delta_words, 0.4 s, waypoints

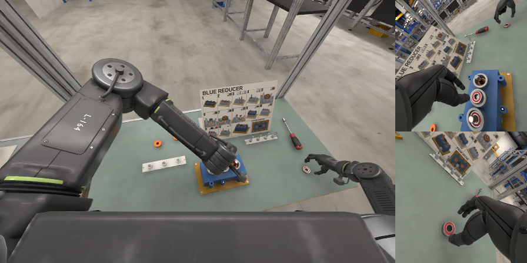R 563 637 219, 0 100 0, -21 0 98, 48, tips 12 8 104, 20 69 106, 5 70 105, -8 33 56, -18 33 50. L 116 503 200, -2 100 -5, -56 -5 -82, 5, tips 13 -27 105, 13 -52 106, 5 -36 63, -8 -34 55, -18 -32 50. Base. Head 0 56. Camera 1549, 0 83 56, 100 0 0

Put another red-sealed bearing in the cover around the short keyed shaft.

R right 0 close 1t500500500i500500500l500500499 L left 1 down 47 near 5 tipnear 9 ccw 26 tipleft 4m500500500r500500500l500500500 B500500500 E499500
